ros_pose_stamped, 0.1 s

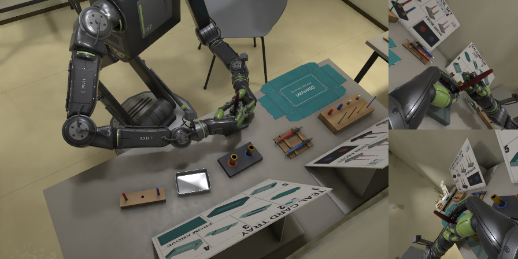R 484 -60 873, -16 99 0, 99 16 1, 9, tips 15 35 125, 24 58 125, 7 58 126, -10 41 57, -21 41 52. L 484 -46 817, -1 -100 0, -100 1 0, 6, tips 15 -36 124, 23 -56 126, 6 -57 125, -10 -43 56, -22 -42 51. Base. Camera 714 -633 1640, -31 45 -84, 80 60 3
right_pose: {position: {x: 0.4837, y: -0.0597, z: 0.8731}, orientation: {x: -0.459, y: -0.540, z: -0.461, w: 0.535}}
right_gripper: {position: 0.0087}
right_thumb: {thumb_x: 0.0146, thumb_y: 0.0345, thumb_z: 0.1245}
right_index: {index_x: 0.0236, index_y: 0.0579, index_z: 0.1254}
right_middle: {middle_x: 0.0069, middle_y: 0.0585, middle_z: 0.1258}
right_ring: {ring_x: -0.0098, ring_y: 0.0407, ring_z: 0.0573}
right_little: {little_x: -0.0214, little_y: 0.0405, little_z: 0.0524}
left_pose: {position: {x: 0.4842, y: -0.0461, z: 0.8168}, orientation: {x: 0.499, y: -0.501, z: 0.497, w: 0.503}}
left_gripper: {position: 0.0056}
left_thumb: {thumb_x: 0.0152, thumb_y: -0.0357, thumb_z: 0.1242}
left_index: {index_x: 0.0234, index_y: -0.0560, index_z: 0.1258}
left_middle: {middle_x: 0.0062, middle_y: -0.0566, middle_z: 0.1253}
left_ring: {ring_x: -0.0104, ring_y: -0.0429, ring_z: 0.0561}
left_little: {little_x: -0.0220, little_y: -0.0419, little_z: 0.0513}
base: {forward: 0.0000, left: 0.0000, turn_left: 0.000}

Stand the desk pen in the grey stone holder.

right_pose: {position: {x: 0.4840, y: -0.0595, z: 0.8738}, orientation: {x: -0.451, y: -0.545, z: -0.453, w: 0.542}}
right_gripper: {position: 0.0000}
right_thumb: {thumb_x: 0.0167, thumb_y: 0.0525, thumb_z: 0.1185}
right_index: {index_x: 0.0221, index_y: 0.0493, index_z: 0.1226}
right_middle: {middle_x: 0.0062, middle_y: 0.0487, middle_z: 0.1210}
right_ring: {ring_x: -0.0100, ring_y: 0.0410, ring_z: 0.0567}
right_little: {little_x: -0.0212, little_y: 0.0409, little_z: 0.0510}
left_pose: {position: {x: 0.4855, y: -0.0455, z: 0.8166}, orientation: {x: 0.495, y: -0.505, z: 0.493, w: 0.507}}
left_gripper: {position: 0.0000}
left_thumb: {thumb_x: 0.0172, thumb_y: -0.0542, thumb_z: 0.1174}
left_index: {index_x: 0.0215, index_y: -0.0470, index_z: 0.1220}
left_middle: {middle_x: 0.0057, middle_y: -0.0497, middle_z: 0.1218}
left_ring: {ring_x: -0.0105, ring_y: -0.0432, ring_z: 0.0559}
left_little: {little_x: -0.0213, little_y: -0.0410, little_z: 0.0520}
